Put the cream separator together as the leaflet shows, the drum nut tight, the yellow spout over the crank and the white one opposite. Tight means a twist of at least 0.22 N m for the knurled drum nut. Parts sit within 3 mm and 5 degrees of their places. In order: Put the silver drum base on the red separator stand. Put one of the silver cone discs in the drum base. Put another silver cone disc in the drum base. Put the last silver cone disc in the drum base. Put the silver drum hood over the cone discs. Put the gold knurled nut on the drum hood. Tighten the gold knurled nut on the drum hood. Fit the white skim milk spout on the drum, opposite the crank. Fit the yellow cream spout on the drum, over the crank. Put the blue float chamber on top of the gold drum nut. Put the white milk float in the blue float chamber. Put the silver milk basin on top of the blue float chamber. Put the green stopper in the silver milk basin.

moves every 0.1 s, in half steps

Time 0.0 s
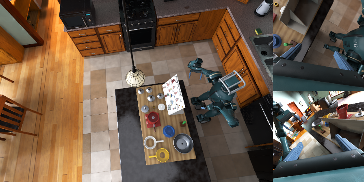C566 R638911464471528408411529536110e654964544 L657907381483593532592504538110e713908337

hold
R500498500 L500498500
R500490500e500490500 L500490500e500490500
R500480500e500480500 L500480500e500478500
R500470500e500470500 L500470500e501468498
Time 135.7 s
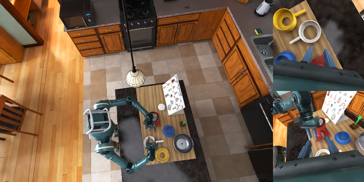C566 R511914303509556582599500489049e455932233 L501949329491590457414515549035e454915404

L477532448484466512500
L477532448484468512497
L477534448482468512500
L479534449482466512500
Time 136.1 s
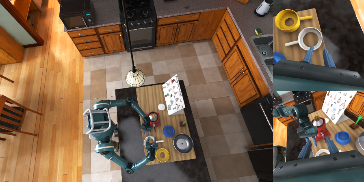C566 R511914303509556582599500489049e455932233 L496955318495584445404512526032e452923405

L481532449482466512500
L479532449482466512496
L477532448484466512500
L480530453485468510500
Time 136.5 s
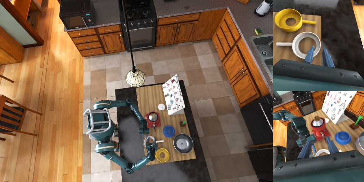C566 R511914304509556582599500489049e455932233 L492962307504576435400505500028e449932404

L484524460487474509500
L489518472490482508500
L494508484495490503500
L497504495498496499503
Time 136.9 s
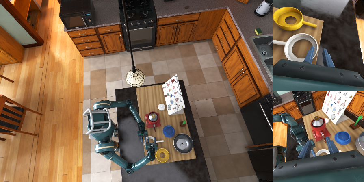C566 R511914303509556582599500489049e455932233 L490966301509572431401500486028e447937403

hold
hold
L500500500500500500496
hold
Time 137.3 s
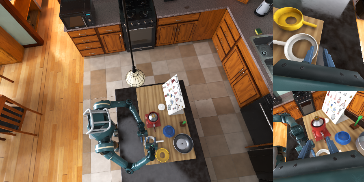C566 R511914304509556582599500489049e455932233 L490966301510572431401500485027e447937403

hold
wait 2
L502520492
L502542484
L501556480
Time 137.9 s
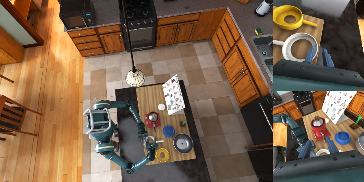C566 R511914304509556582599500489049e455932233 L490971299510572431401500486027e447939401

L501554482
L502546484
L501538488
L503532490500500500500
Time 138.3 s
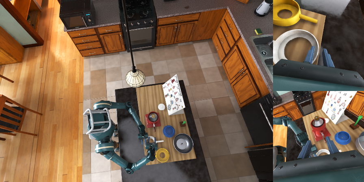C566 R511914303509556582599500489049e455932233 L490980296510572431401500486027e445942397

L500528492
L500516494
hold
hold
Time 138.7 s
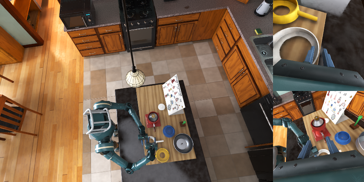C566 R511914303509556582599500489049e455932233 L491984294510572431401500486027e445944395

L500500500500500500472
hold
hold
hold
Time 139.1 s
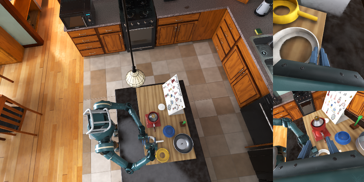C566 R511914303509556582599500489049e455932233 L491984294510572431401500486005e445944395

hold
hold
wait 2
L500468500
L499438502
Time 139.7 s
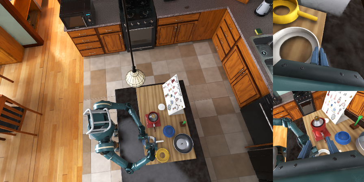C566 R511914303509556582599500489049e455932233 L490984294510572431401500486004e445943396

L501430502
L501442502
L500468500
hold
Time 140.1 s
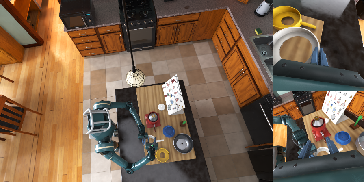C566 R511914303509556582599500489049e455932233 L491971295510572431401500486004e448938397

hold
hold
L505480505500490500500e499500504
L509458511500480500500e503490511
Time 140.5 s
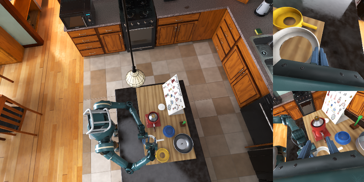C566 R511914303509556582599500489049e455932233 L491968295513572432402500481004e448938397

L514440516500470500500
L517432519500464500500
L519428522500462500500
L519428522500462500500
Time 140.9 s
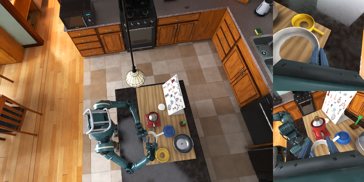C566 R511914304509556582599500489049e455932233 L494956299528572436408500460004e450933401

L517428521500462500500
L517428521500462500500
L518430524501462498500
L520434526501462498500
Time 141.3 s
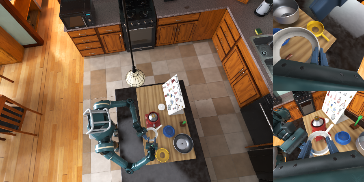C566 R511914303509556582599500489049e455932233 L498939304547572448425500434004e452926401

L521440531500462500500
L523448536500462500500
L528456543500462500500
L528464547500462500500
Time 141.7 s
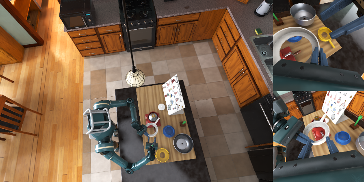C566 R511914303509556582599500489049e455932233 L503929312559571462446500416004e454919400

L531472552502462501500
L535478555502462501500
L539486563500460500500
L540492567501460498500
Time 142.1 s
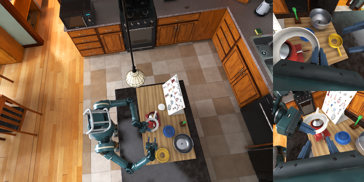C566 R511914303509556582599500489049e455932233 L510924325567572480472500404004e455915401

L540498571501462498500
L540500571502462501500
L540500573502462501500
L539502571500462500500e501480511
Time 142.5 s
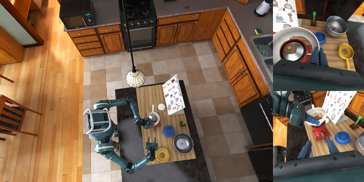C566 R511914304509556582599500489049e455932233 L518924338570572497496500400004e454913404

L533514561500466500500e500478516
L528528549500474500500
L517548530500484500500
L505562512
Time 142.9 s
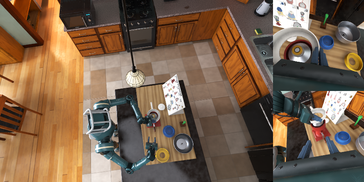C566 R511914304509556582599500489049e455932233 L523930348569572510515500401004e454913407

L499562502
L498552499
L498532499
hold
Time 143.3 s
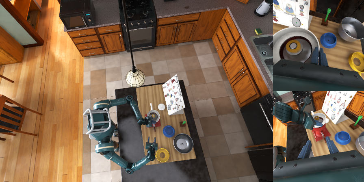C566 R511914304509556582599500489049e455932233 L523941349569571511516500401004e453918408

hold
L499500498502500501500
hold
L500498500
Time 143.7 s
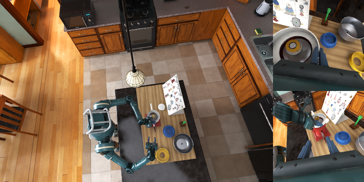C566 R511914303509556582599500489049e455932233 L523941348569572511516501401004e453918408

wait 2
L500500500
hold
L500502500
L500508500498500499500
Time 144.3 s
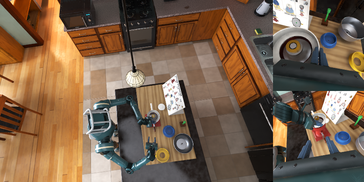C566 R511914303509556582599500489049e455932233 L523941349569572511516501401004e453918408

L500516500
L499518502
L500516500501500498500
L500510500
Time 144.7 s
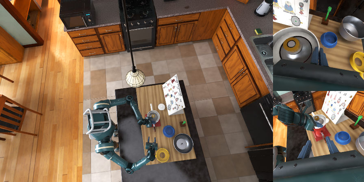C566 R511914304509556582599500489049e455932233 L523944349570571511516500401004e452920408

hold
hold
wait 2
L500502500500500500520
hold
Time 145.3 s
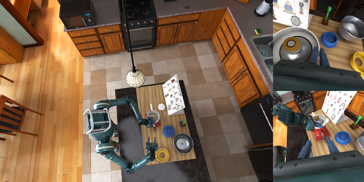C566 R511914303509556582599500489049e455932233 L523944349570571511516500401014e452920408

hold
hold
hold
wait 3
R505512489500510500503 L500472500
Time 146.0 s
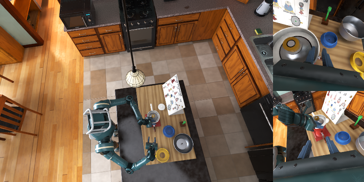C566 R511914303509556582599500489049e455932233 L523944349570571511516500401024e452920409

R512524478499520502497 L496444505500502500500
R517532467499530502500 L480426521499512498500
R519536462499536502493 L461430543499522496500
R519540460497538503500 L449436565498528493500
